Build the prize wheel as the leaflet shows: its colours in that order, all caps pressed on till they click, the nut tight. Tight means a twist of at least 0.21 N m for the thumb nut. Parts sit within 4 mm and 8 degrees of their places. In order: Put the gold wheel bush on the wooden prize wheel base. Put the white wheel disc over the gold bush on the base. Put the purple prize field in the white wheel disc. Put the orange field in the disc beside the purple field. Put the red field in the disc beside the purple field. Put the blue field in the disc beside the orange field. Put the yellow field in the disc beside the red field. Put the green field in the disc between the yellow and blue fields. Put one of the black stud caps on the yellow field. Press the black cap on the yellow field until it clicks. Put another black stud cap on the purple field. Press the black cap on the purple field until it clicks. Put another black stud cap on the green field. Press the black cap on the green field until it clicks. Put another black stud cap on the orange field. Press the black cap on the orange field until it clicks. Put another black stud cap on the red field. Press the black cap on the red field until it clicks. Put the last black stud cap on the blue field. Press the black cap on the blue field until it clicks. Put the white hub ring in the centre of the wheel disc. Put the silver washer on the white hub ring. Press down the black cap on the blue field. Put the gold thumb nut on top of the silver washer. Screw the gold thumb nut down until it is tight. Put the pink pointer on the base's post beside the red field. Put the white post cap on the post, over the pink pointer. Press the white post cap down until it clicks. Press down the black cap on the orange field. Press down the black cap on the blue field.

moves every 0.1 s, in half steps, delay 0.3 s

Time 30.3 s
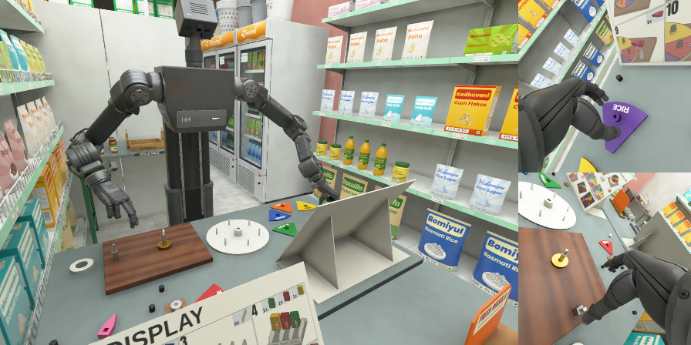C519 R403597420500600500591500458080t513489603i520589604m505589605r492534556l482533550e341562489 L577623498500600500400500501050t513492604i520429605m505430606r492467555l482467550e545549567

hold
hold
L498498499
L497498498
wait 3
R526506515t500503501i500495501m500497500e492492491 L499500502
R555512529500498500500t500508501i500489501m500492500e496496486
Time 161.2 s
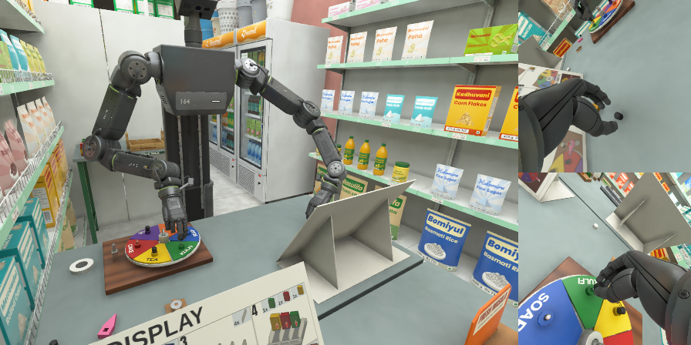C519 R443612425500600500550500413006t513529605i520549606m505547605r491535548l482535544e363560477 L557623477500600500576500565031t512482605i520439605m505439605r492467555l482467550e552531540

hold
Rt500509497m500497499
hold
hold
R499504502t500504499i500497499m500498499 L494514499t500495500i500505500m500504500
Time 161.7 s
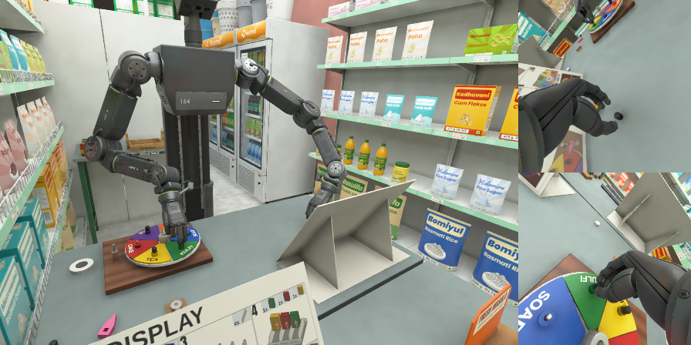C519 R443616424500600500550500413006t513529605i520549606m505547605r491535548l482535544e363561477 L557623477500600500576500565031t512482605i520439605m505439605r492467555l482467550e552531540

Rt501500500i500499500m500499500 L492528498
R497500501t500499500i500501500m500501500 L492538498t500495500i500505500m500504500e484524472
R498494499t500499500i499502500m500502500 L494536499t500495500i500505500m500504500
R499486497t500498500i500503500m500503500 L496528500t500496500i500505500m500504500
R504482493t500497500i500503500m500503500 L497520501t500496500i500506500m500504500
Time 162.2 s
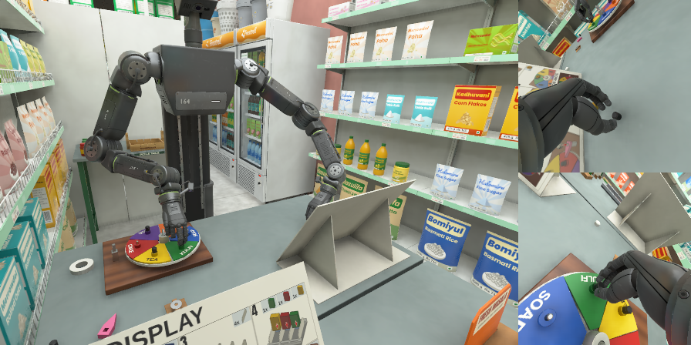C519 R443616425500600500550500413008t512528605i520549606m505548606r491535548l482535544e363561477 L557626477500600500576500565023t512479605i520444605m505442605r492467555l482467550e551532539

R506482490t500492500i500508500m500509500r500499502l500499502 Lt500495500i499506500m500504500
R507486483t500491500i500510500m500510500r500498503 Lt500495500i499506500m500504500
R508490482r500499505 Lt500495500i500506500m500505500
R508494482l500500501 Lt500500499i500501499m500505500
R508500486r500500503l500500501 Lm500505500
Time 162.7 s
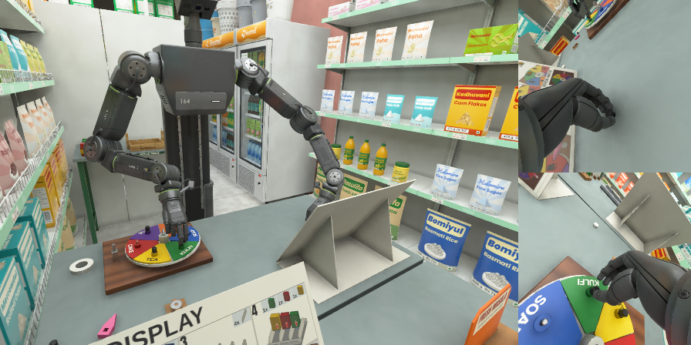C519 R444613423500600500550500413020t512522605i520555606m505555606r491535549l482534545e364561476 L556631477500600500576500565010t513473605i520451606m505448605r492467555l482467550e548536535

R505504491l500500501 Lt501493498i499505498m500501499
R503510495t501500500r500500502l500500501 Lt501489498i499506499r500499498l500499498
R502518497l501500501 Lt501490498r500500498l501500498
R501522498l501500501 L497492501t501492498m500502499r500500497
R500526500l500500501 L497484501l500500498
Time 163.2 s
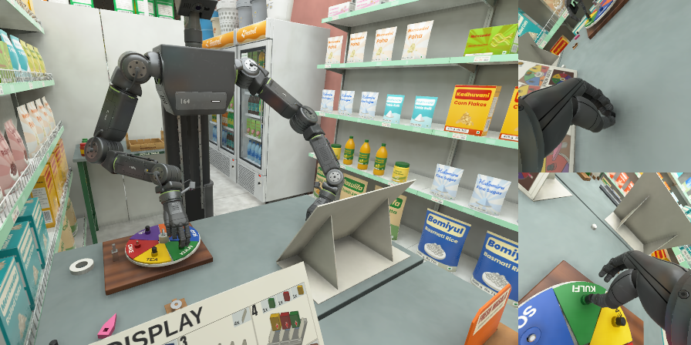C519 R445613420500600500550500413031t512517605i520562606m505561606r492534554l481534547e366561474 L556631477500600500576500565007t512473604i520453605m505452605r492467555l482467550e548536535

R501524498l500500501 L492464498r500500498
R501524498t501502500l500500501 L481450496
R497524498t502503500 L454452492m499504498r500499499l500499499
R492524498t503504500l500500501 L426464485r500499499l500499499
R490522501 L404474481t501492498i498506498r500499499l500499498e515474518
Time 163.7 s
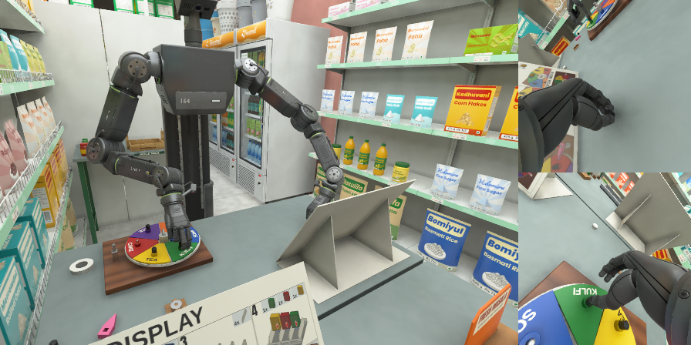C519 R446615419500600500550500413033t511515604i520562606m505561606r491534555l482534548e368562473 L556627477500600499576500565006t512471605i521453606m506450605r492467552l482467547e549534536

R489522503t504505500 L394480480t501491498r500499498
R493522500 L392482479
R497522498t503504501 L391484481
R501522498t503504501 L390484478r499499499
Re502502501 L390486478
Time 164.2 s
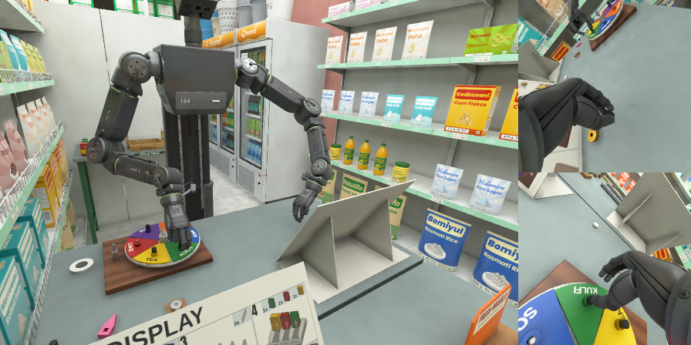C519 R446615420500600501550501413031t512517604i520562606m505561606r491534555l482534549e367562473 L540621474501600500576500565006t512471605i520454606m505451605r492465550l482466545e553528541

R499522502 L391484476e502494464
R499522502t505505501 L392484479e501496459
R497522501 L390484478e497500457
R497520498t506505501 L392486479
R495510497 L390486478
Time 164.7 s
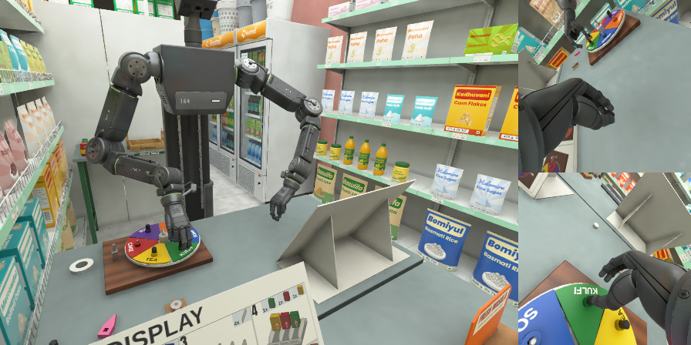C519 R446615420500600501550501413032t511517604i520562606m505561606r491534555l482534549e368562472 L518618471501600499576500565006t512471605i520454606m505451605r491464549l482466544e554527538

R494498499 L392484479
R496482500t506505500 L392484479
R494468499 L392484479
R485462486497504498500 L392484483
R471468469498508499500t498498500 L391484485
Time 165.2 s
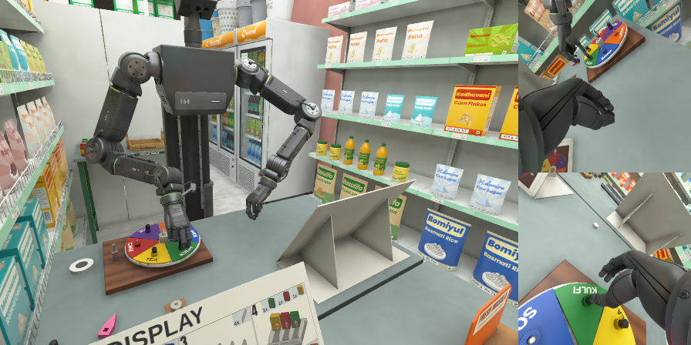C519 R446615420499600501550501413031t512517605i520562606m505561606r491534555l482534549e367561472 L499616467500600500577500564006t512471605i520454606m505451605r491464549l482466544e552530531

R449486440500514500500t496496500 L391484485
R433506412500520500500 L392486483
R422518392500524500500 L391486480
R417524384500526500500 L393486481
R413524382498526499500 L392486483
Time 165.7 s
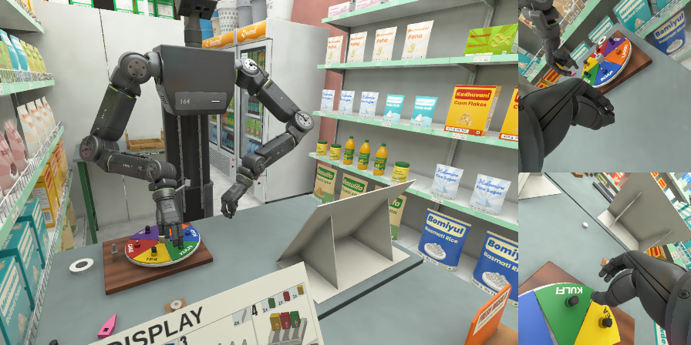C519 R441610413500600500546500411029t514519605i520562606m505561606r491534555l482534549e364560471 L475612463500600500576500564006t512471605i520454606m505451605r491464549l482466544e543541526

R412524384497526501500 L392486483499500502500
R412524384497526501500e505482452 L392488483
R412524384497526501500e511482446 L392490483
R413524382499526502500 L393492484
R413524382499528502500 L393492484
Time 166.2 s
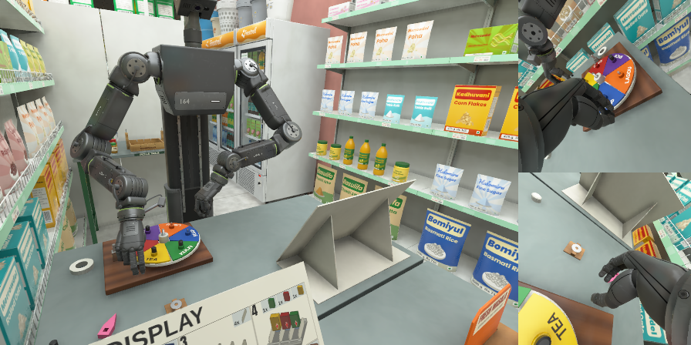C519 R424615390500600501529500404031t513518605i520562606m505561606r491534555l482534549e362557463 L453610458500600500576500565006t512471605i520454606m505451605r491464549l482466544e530550518

R415524383499528502500 L401494487e422518459
R417524389498526499500 L415494487
R426520401497522501500 L441496494
R437516417497520501500
R461508447
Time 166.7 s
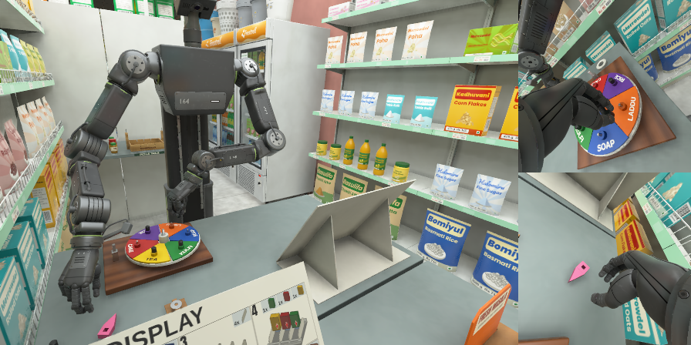C519 R408620368500600501513501401031t513518605i520562606m505561606r491534555l482534549e366553451 L433609455500600500576500564006t512471605i520454606m505451605r491464549l482466544e514556510

R480502475
hold
hold
hold
hold
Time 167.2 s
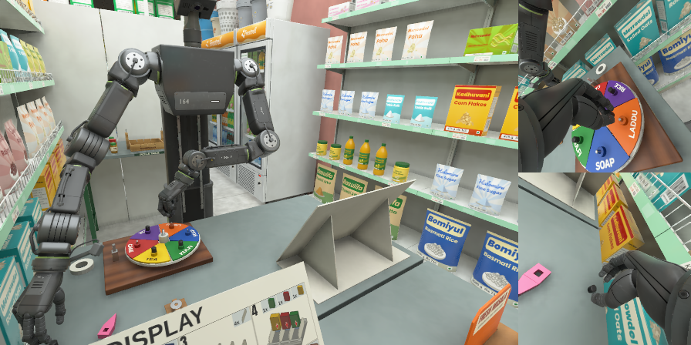C519 R396623352501600500500500400031t513518605i520562606m505561606r491534555l482534549e374549441 L426608454500600500576500565006t512471605i520454606m505451605r491464549l482466544e508557507

hold
R502498504
R504496505 L505500503
R504496505
hold
Lt500491497m501503499
